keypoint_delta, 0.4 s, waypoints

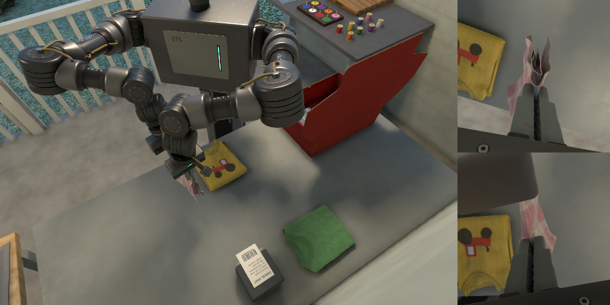R -211 741 496, 18 95 -24, -78 -1 -62, 3. L -165 740 436, -7 99 8, -78 -1 -62, 3. Base. Camera 1777, -4 82 58, 100 5 0

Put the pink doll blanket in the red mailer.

R533449521509501517509501503 L549450536504501498492500498 B500500500
